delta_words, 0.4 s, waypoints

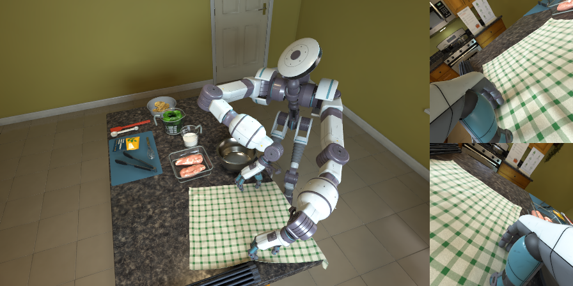R 150 1135 958, 1 100 0, -100 1 -8, 60, tips 21 18 153, 30 98 155, 5 98 154. L 181 1130 586, 0 100 0, 100 0 8, 60, tips 21 -18 153, 30 -98 155, 6 -98 154. Camera 1156, -2 65 76, 100 3 0

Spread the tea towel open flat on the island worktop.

R down 4 tipaway 0 close 6t500505500i500496500m500496500 L down 7 tipaway 0 close 7t500494500i500504500m500504500
